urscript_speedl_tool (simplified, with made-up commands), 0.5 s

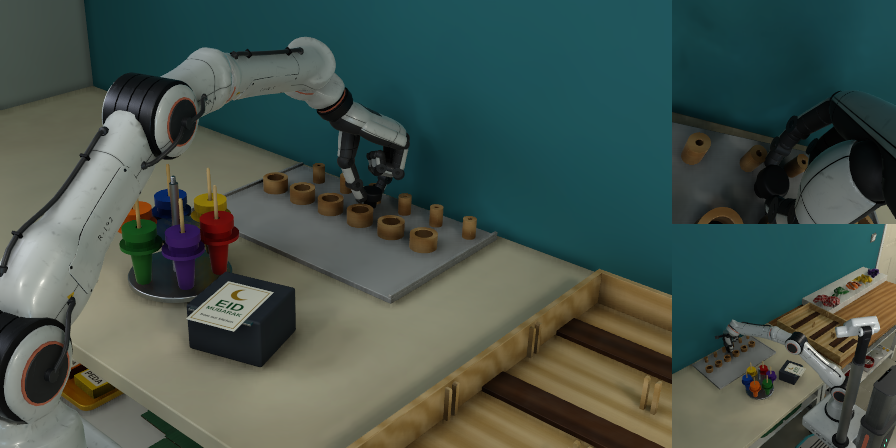R 71 725 1616, 2 100 1, 92 -3 40, 12, tips 18 43 175, 40 90 178, 9 62 96, -14 58 86, -30 57 77. Base. Camera 779, 0 44 90, 100 0 0

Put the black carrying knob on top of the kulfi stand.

speedl(in_tool([-0.001, 0.001, -0.041, 0.00, 0.00, 0.00]), a=5)
rq_move(253)
set_thumb([0.016, -0.001, 0.001])
set_index([0.001, 0.001, 0.002])
set_middle([0.000, 0.003, -0.010])
set_ring([-0.002, 0.004, -0.009])
set_little([-0.002, 0.003, -0.008])
set_base([0.000, 0.000, 0.000])
